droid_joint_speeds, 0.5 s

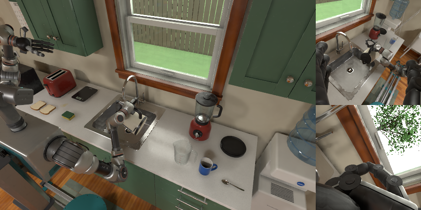R joints 18 19 -25 123 -22 -54 60, 665 -255 297, 100 -1 -2, 2 -35 94, 0, tips 0 -8 142, 23 -40 39, 0 0 148, -23 -39 40. L joints 99 46 -29 98 -73 88 -73, 443 183 680, 46 -79 -40, -82 -56 16, 126, tips 0 76 145, 23 -74 147, 0 -74 147, -23 -74 147. Torso joints 801. Base. Camera -174 -846 1128, 67 33 -66, 43 -90 -1

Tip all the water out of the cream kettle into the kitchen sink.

[0.01, -0.03, -0.20, -0.10, -0.23, 0.01, -0.16, 1.00, 0.000, 0.000, 0.000, 0.000, 0.000, 0.000, 0.000, 0.000, 0.000, 0.000, 0.000, 0.000, 0.00, 0.00, 0.00, 0.00, 0.00, 0.00, 0.00, 0.00, 0.000, 0.000, 0.000, 0.000, 0.000, 0.000, 0.000, 0.000, 0.000, 0.000, 0.000, 0.000, 0.000, 0.000, 0.000, 0.000]
